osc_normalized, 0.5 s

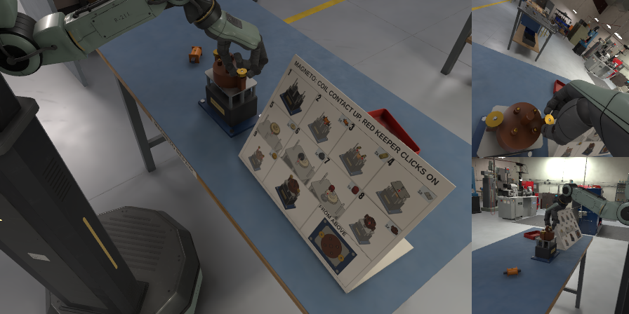R 267 -420 186, 0 0 -100, 26 -97 0, 21, tips 20 39 149, 31 78 150, 9 80 150, -14 48 79. Base. Camera -461 -545 738, 63 12 -77, 17 -99 -2

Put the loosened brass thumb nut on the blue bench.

[0.000, 0.000, 0.000, 0.000, 0.000, 0.000, 0.96, 0.007, 0.073, -0.024, -0.005, -0.055, -0.012, -0.008, -0.050, -0.013, 0.000, -0.003, -0.029, 0.000, 0.000, 0.000]
